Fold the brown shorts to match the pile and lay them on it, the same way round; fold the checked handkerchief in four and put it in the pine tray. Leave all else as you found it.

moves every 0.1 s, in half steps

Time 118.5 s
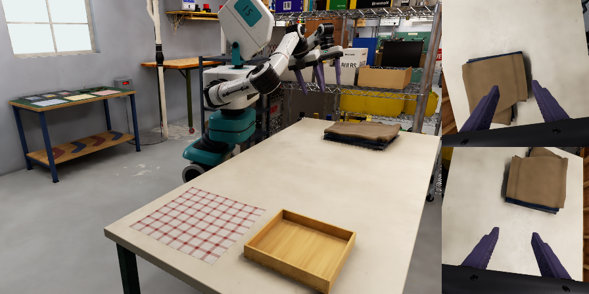C521 R595563586541590512573476436065e533539521 L631565634511595472427527563065e604533718

R498500498 B491501438
R498500498500502500500 L500500498 B491501433
B491501431
B491500433
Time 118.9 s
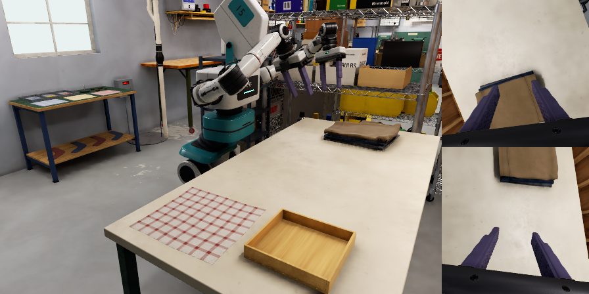C521 R578563570543590504558476422065e505539519 L623565610505595470441527576065e613533698

B491500439
B493500449
B495501461
B497500476
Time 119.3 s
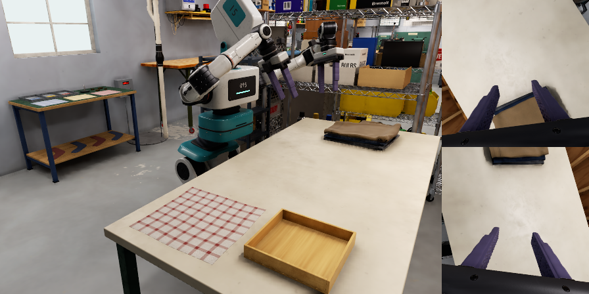C521 R562563560543590497545476414065e482539522 L614565593501595470453527584065e618533681

R502500502 L502500502
R502500502500498500500 B500500496
L502500502 B500500491
B500500484
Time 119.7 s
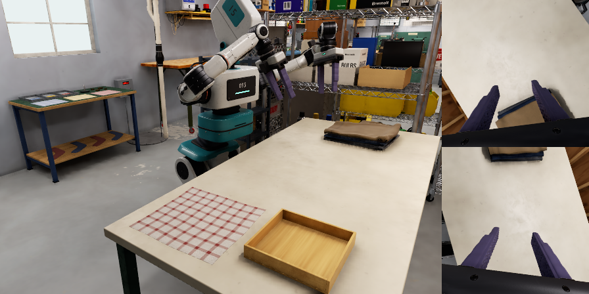C521 R561563559543590496543476413065e479539522 L613565591500595470455527585065e618533678

L498500500 B501500477
B501500471
R500500498 L500500498 B501500465
L498500498 B501500459
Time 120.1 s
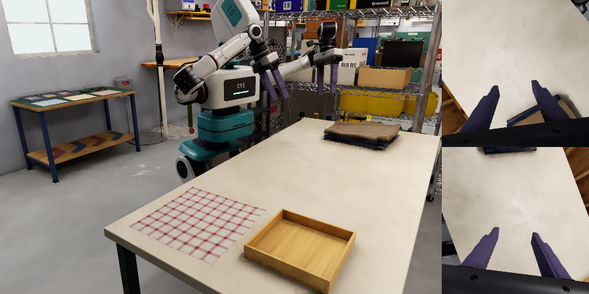C521 R553563553543590492536476410065e469539524 L607565580497595470463527589065e621533667

B502500454
B502500449
B502500444
R498500500500502500500 B501500439
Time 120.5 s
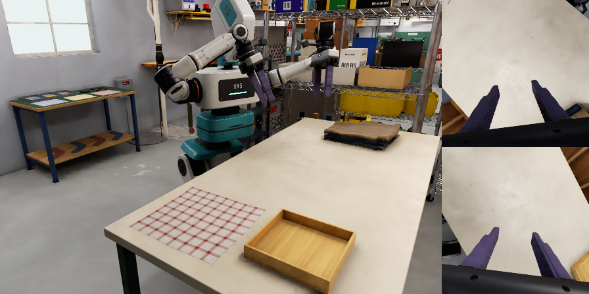C521 R538563545541590486521476405065e451539529 L596565563492595471477527594065e623533647

L498500498 B502500435
B502500431
L500500498 B502500428
B502500425
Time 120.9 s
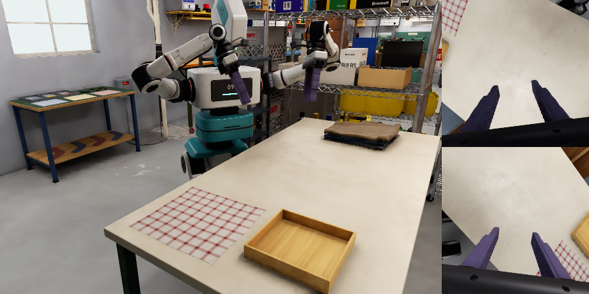C521 R517563538537590477500476403065e428539540 L577565543487595473497527596065e621533620

L500498500500502500500 B503500422
L500500500 B503500419
B502499417
B502499417
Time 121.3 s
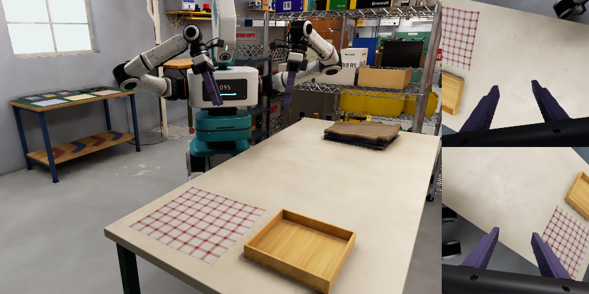C521 R491563535530590469477476406065e405539559 L551565526480595478522527594065e612533589

B503500416
R500500500 B503500415
B503500415
B502500416
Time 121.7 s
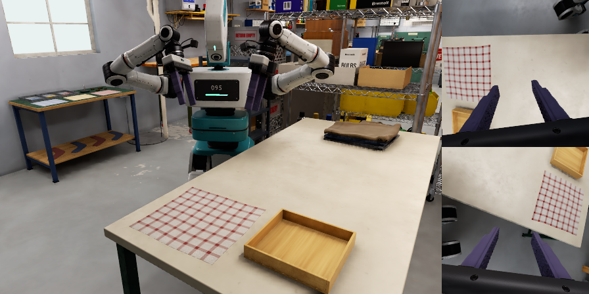C521 R463563539522590462453476415065e386539584 L519565515475595483545526585065e594533560

B502500417
B502500419
B503500421
B503500423
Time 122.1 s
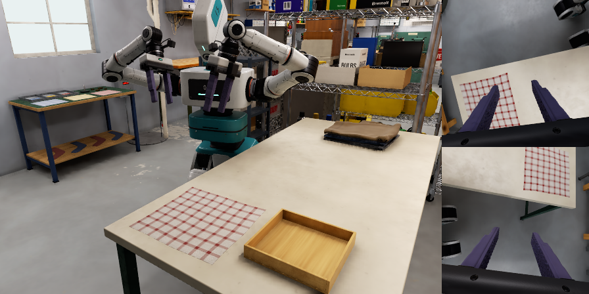C521 R438563550512590458434476429065e375539612 L486565512472595490565526572065e570533538

B502500426
B502499430
B502499433
B502500437
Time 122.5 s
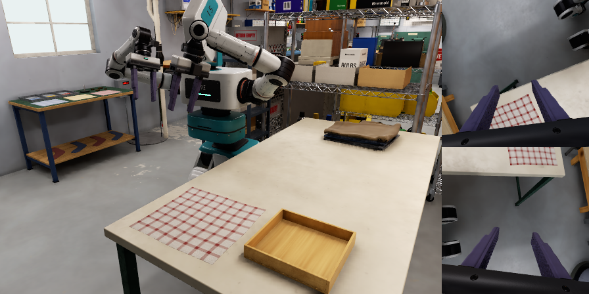C521 R421563562503590457422476443065e371539639 L461565516470595496577527558065e546533524

B502500441
B502500447
B501500452
L502500500 B501500457
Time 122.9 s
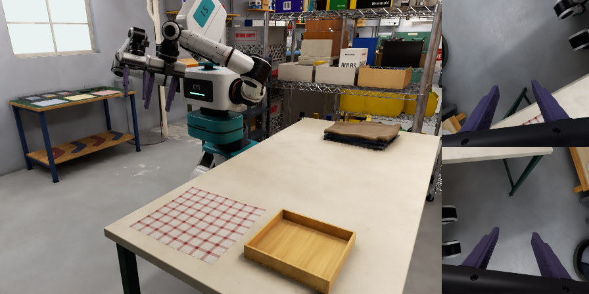C521 R407563577495590457412476459065e372539659 L438565524470595501587526542065e525533516

R502500498 B501500462
B501500468
B501500474
L502500498500498500500 B501500480
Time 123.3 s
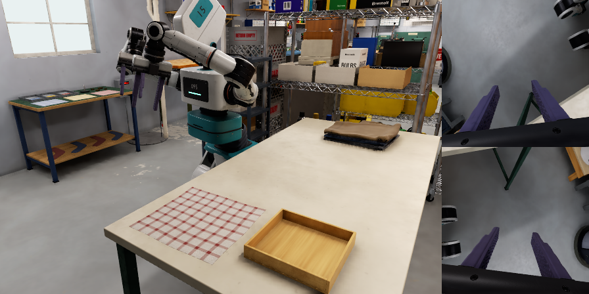C521 R401563586491590458408476468065e375539671 L426565530470595504591527533065e513533514

B500500487
R502500498500498500500 B500500493
B502500498
R500500500 B509500500
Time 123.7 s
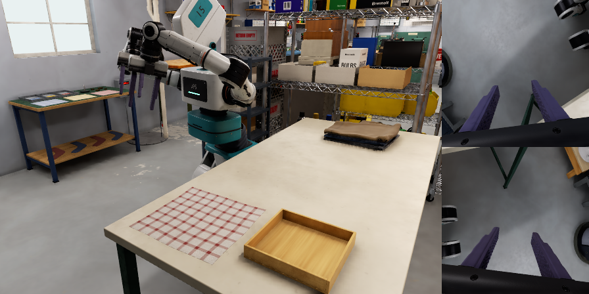C521 R400563588490590458408476470065e375539673 L424565532471595505591527532065e509533513

B519500501
B529500500
B537500500
B545500500
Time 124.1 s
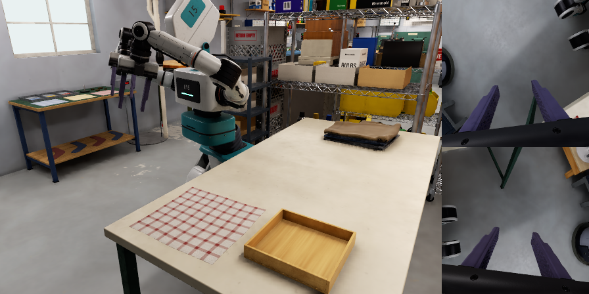C521 R391563581490590458408475470065e366539666 L415565525470595505591527532065e500533506

B552500500
B558500500
B563500500
L500500500 B566500500
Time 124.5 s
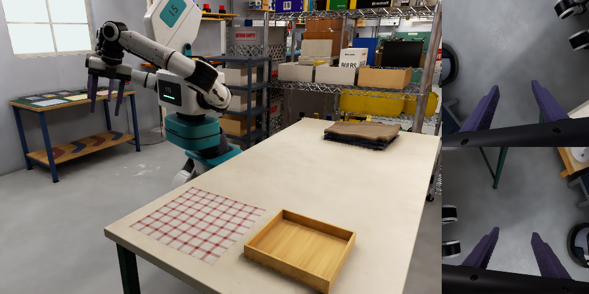C521 R371563566490590458408475470065e346539651 L395565510470595505591527532065e481533491

B568500500
B568500500
B567500500
B565500500
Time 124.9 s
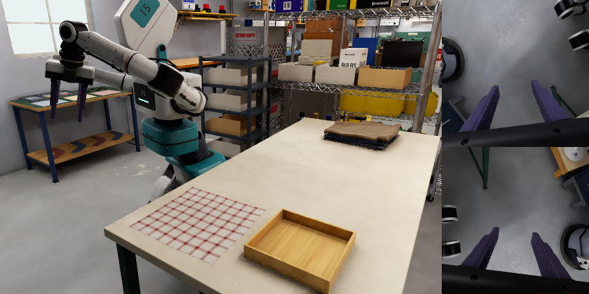C521 R347563548490590458408476470065e322539633 L371565492471595505591527532065e457533473

B562500500
B557500500
B550500500
B543500500
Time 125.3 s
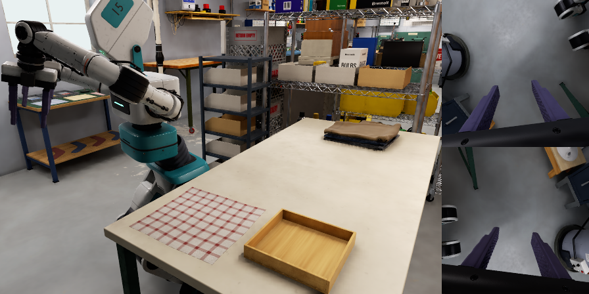C521 R327563532490590458408476470065e302539618 L351565476471595505591526532065e437533458

B535500500
B526500501
B516500501
B507500500
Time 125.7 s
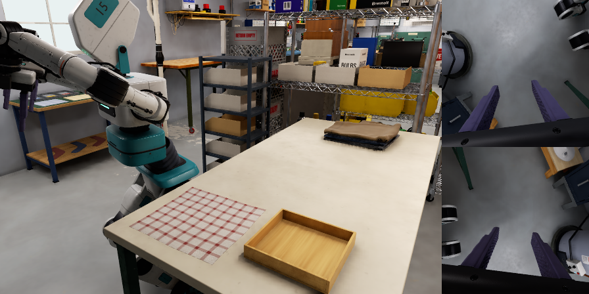C521 R317563525490590458408476469065e293539610 L341565469471595505591526532065e427533451

B502500503
B501500509
B503500517
B505500524
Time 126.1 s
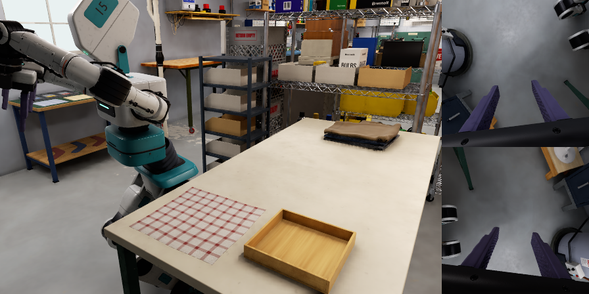C521 R318563522491590457409476467065e291539607 L344565467470595504590527534065e430533450

R500500498 B507500532
L502500498 B508501539
B509501545
B510500551
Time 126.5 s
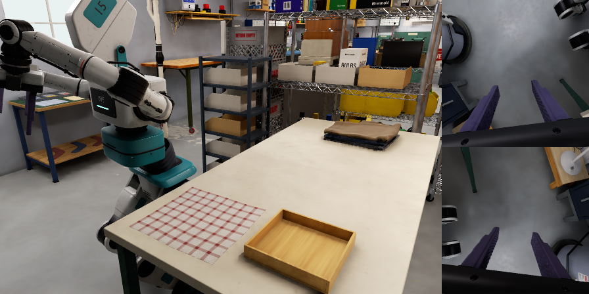C521 R323563509496590457413476457065e286539590 L355565457470595500586527544065e442533451

B511500557
R500500500 B512501562
R502500498 B513501566
L502500500 B513501571
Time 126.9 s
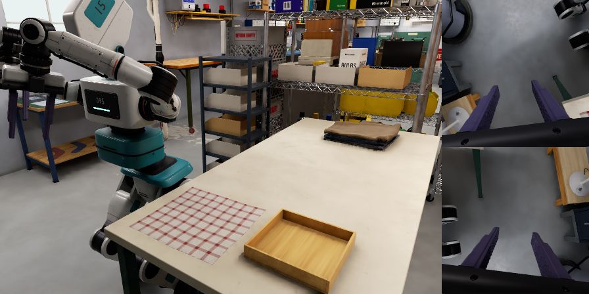C521 R333563490504590457423476442065e282539563 L374565445470595495576527559065e461533455

B514501575
B515501578
B515501580
B516501582
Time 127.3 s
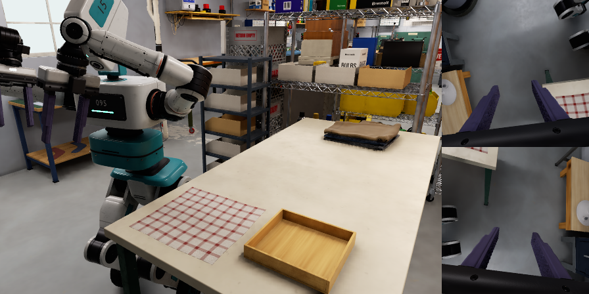C521 R351563469514590459438476425065e284539528 L401565435472595488560527576065e483533465

B516501583
B516501583
B516502583
B516502582
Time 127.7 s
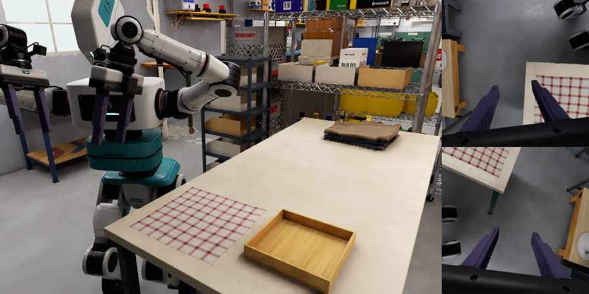C521 R375563452524590464459476412065e295539492 L432565432476595482539527588065e504533482

R502500500 L502500500 B515501581
B515501579
B514501576
B514501572
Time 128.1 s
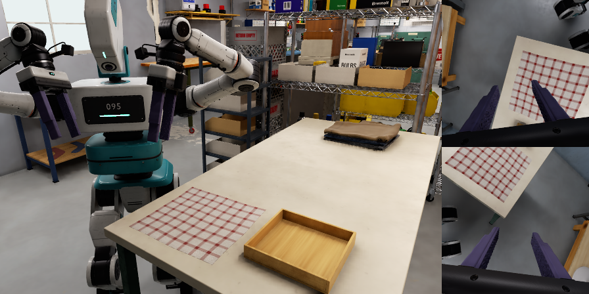C521 R401563442532590471482476405065e314539462 L462565436481595476517527595065e520533502

B513501568
R498500500 L498500500 B512500563
B511500558
B510500553
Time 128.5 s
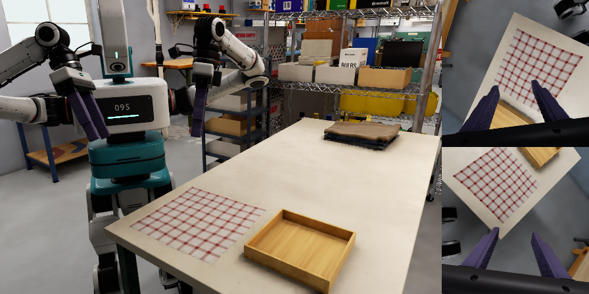C521 R423563439537590478501476403065e334539442 L484565445486595473498527596065e528533520

B509501547
B508501540
B506500533
R498500500 L498500498 B505500526
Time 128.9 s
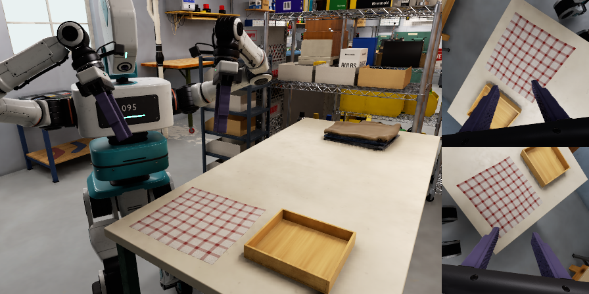C521 R437563439539590482512476404065e349539430 L496565452489595472487527595065e531533533

B504500519
B502500512
R498500498 L500500498
hold
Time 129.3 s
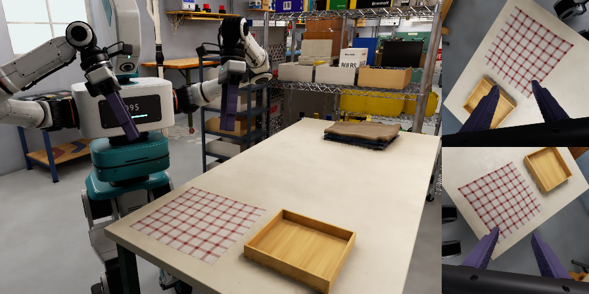C521 R442563439540590484517476404065e354539427 L501565455491595471482527595065e532533537

hold
hold
hold
hold
R500506500500502500475 L499504492500492502475
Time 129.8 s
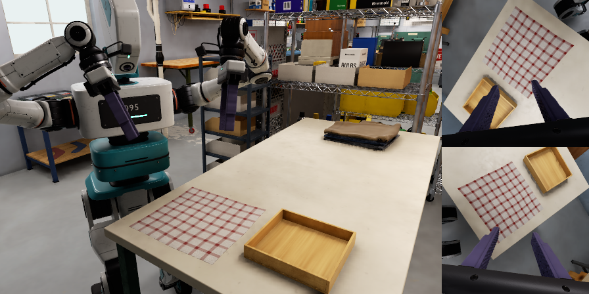C521 R442563439540590484516476404065e354539428 L501565455491595472482527595065e532533537

R500514500502506500500 L497508486498484502500
R498518498502508500500 L497510482498480502500
R498518498502508500500 L497512482498480502500
R500520500504508500500 L497514480496478504500
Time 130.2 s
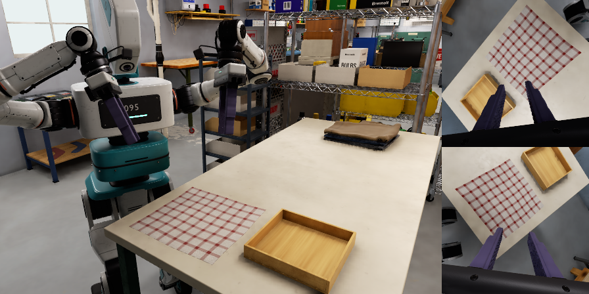C521 R442566439540590483512477403040e353541427 L501567451493595470469527591040e531533535

R502520500504508500500 L496514478496476504500
R500522498502510502500 L496514478496476504500
R498524498502510502500 L496516476496474504500
R498526500504510500500 L496518476496472504500
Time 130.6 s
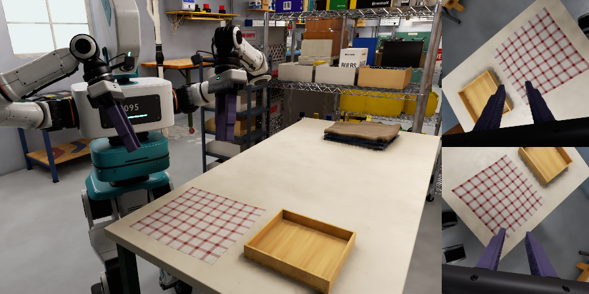C521 R442571439538591482505479402040e353542427 L500570446496594466451528583040e531533533

R498526500504510500500 L494520472496470504500
R498526498504512500500 L494522472496470506500
R498528496504512500500 L496522472496468506500
R498530496504512500500 L496524472496466504500
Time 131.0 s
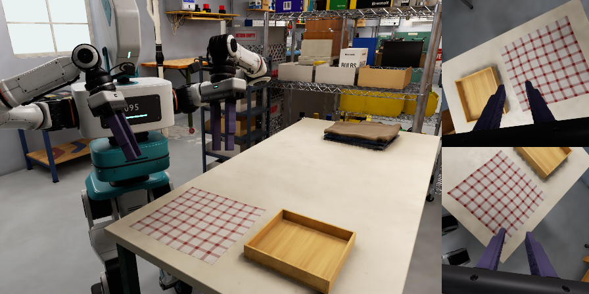C521 R441577439537591482496482402040e352545426 L499575440501593464432527568040e530534530

R498530498504512502500 L494524472496466504500
R500528498504512502500 L496524472496466506500e491498483
R500530500504512500500 L496526470496466506500e489496481
R500532500504514500500 L494528468494464506500
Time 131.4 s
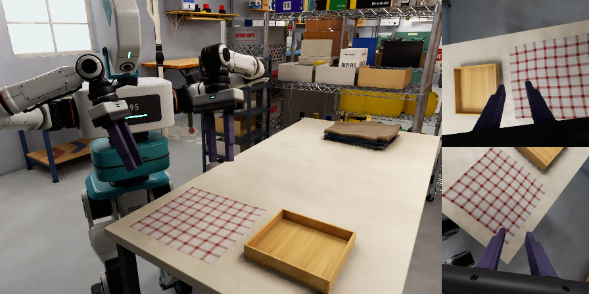C521 R441584439534592482487485402040e352547425 L499581434507592462416525548040e527533525

R500532498504514500500 L492530469494464506500
R500530498504514502500 L494530468496464504500
R498532498504514502500 L494530468496464504500
R498532498504512500500 L494530470494464506500
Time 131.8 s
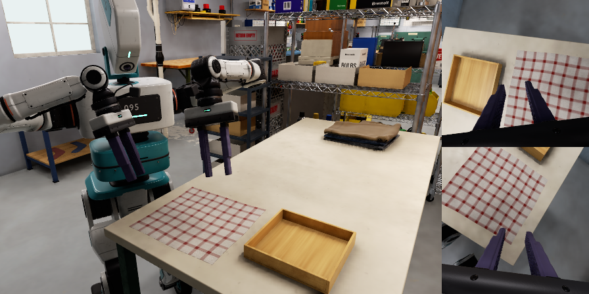C521 R441591438532593481477488404040e353550425 L497587427513592463405523522040e524534519

R498532498504512500500 L498530470494464506500
R498532498504514500500 L498530470496464506500
R498532498504514500500 L496532470496464506500
R498532500504514500500 L494532472496464504500
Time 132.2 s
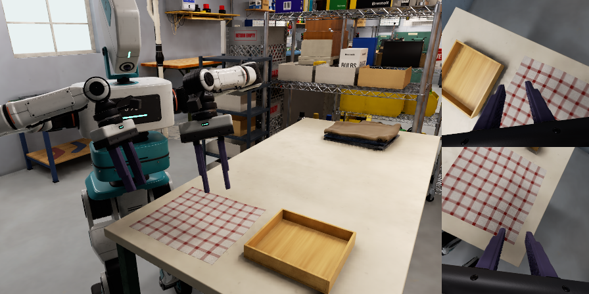C521 R441598438530593481467491406040e352553424 L497594420519592464402518494040e519536512

R498532500504512502500 L494534474494464504500
R498530498504512502500 L494534474494466506500
R498528498504512500500 L494534472496466506500
R498528500504512500500 L494534472496466504500
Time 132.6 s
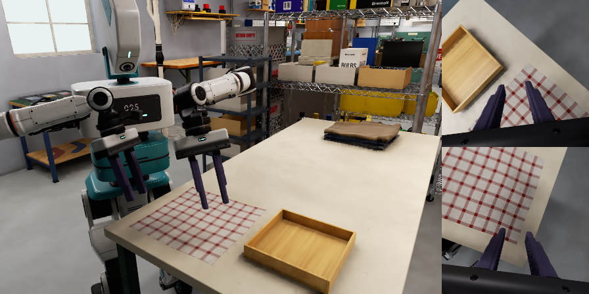C521 R441604438527594481458494409040e353556424 L496602415524592468406513468040e514539505

R498528498504512500500 L494534474496468504500
R500526500502512500500 L496534476496470504500
R498526500502512500500 L496532476496470504500
R498524500504510500500 L494530478496472504500
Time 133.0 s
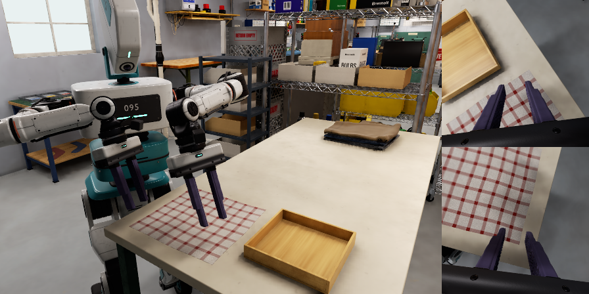C521 R440610438526595480450496414040e353559424 L495609410528592472416509446040e507543498

R498524498504510500500e498504500 L494528478496474504500
R500522498502510502500 L497528480496474504500
R500520498502508500500 L497528480496476504500
R500520500504508500500 L497524480496478502500
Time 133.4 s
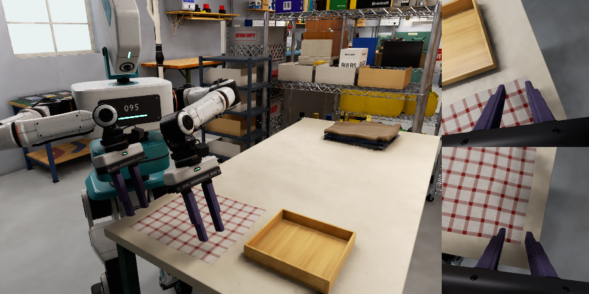C521 R440614438524595481444497417040e353560424 L494615406530592476427506432040e501547493

R498520500504508500500 L495524482496480502500
R498518500502506500500 L495522484498480502500
R498514500502506500500 L497520486498482502500
R500508500 L497512490498490502500
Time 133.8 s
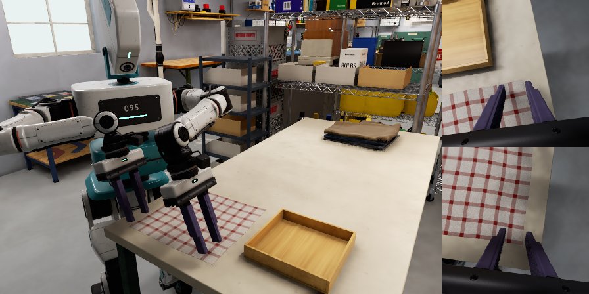C521 R440619438523596482439500420040e353562424 L493620402532592479440503420040e494552489

R500504500500502500500
hold
hold
hold
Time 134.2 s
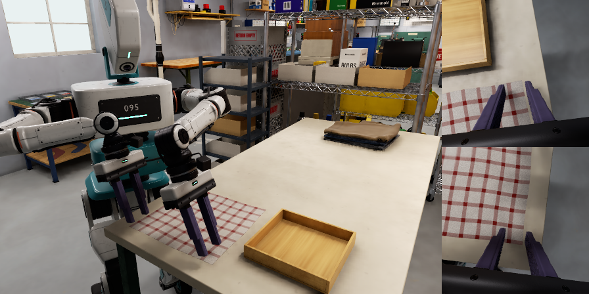C521 R440620438523596482439500421040e353563424 L493621402532593479441502420040e494552488

R502502504 L504502502
R502506506 L508506503
R502510506 L508508503
R502510506 L508510503
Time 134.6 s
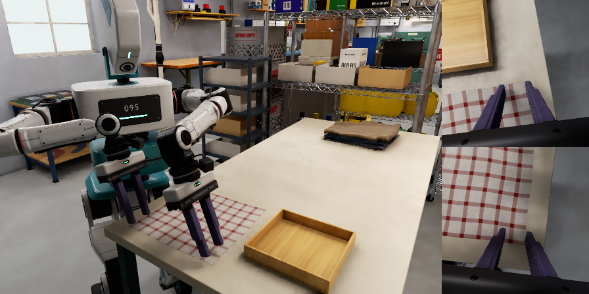C521 R440621439523596482439500421040e354563424 L495622402532593479441502420040e495552489

R500508506 L506510504
R500510504 L506510502
R500510500 L504510500
R500510500 L502510500
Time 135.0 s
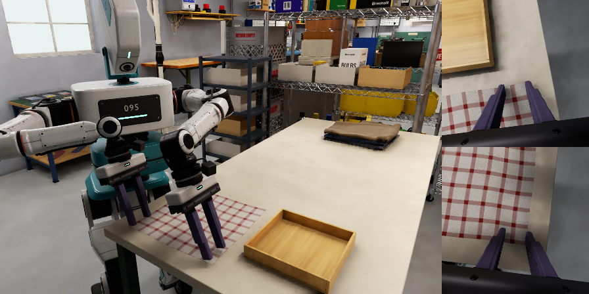C521 R441623440523596482439499421040e355564424 L496624403532593479441502420040e496553489

R500510500 L500510502
R500512500 L500512500
R500512500 L502512500
R500512500 L500512500
